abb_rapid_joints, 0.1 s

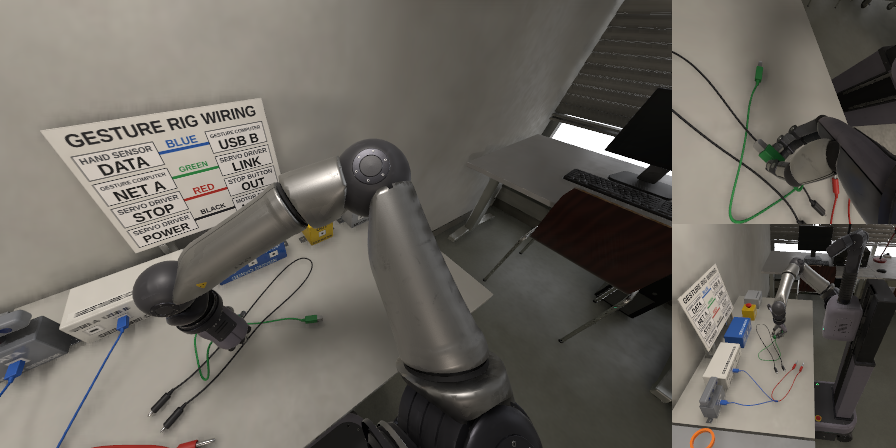R joints 128 13 62 110 122 72 56, 391 40 100, 52 14 -84, -74 -41 -53, 9, tips 13 29 104, 20 51 105, 5 50 105, -8 36 47. Torso joints 680. Base. Camera 122 -43 558, 62 -37 -69, -51 -86 0
MoveAbsJ [127.8,12.8,62.4,110.5,122.1,71.7,56.2], vmax, fine, tool0;
g_MoveTo 8.5;
Set_thumb [12.9,29.1,104.2];
Set_index [19.6,50.5,105.2];
Set_middle [4.6,50.0,105.1];
Set_ring [-8.4,35.8,46.8];
Set_torso [680.3];
Set_base [0.0,0.0,0.0];

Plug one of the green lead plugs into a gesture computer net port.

MoveAbsJ [126.7,12.5,62.9,113.2,107.9,59.4,49.7], vmax, fine, tool0;
g_MoveTo 0.0;
Set_thumb [14.9,49.0,95.6];
Set_index [18.6,39.5,101.3];
Set_middle [4.4,40.3,100.4];
Set_ring [-8.4,35.8,46.7];
Set_base [-0.1,-0.1,0.0];
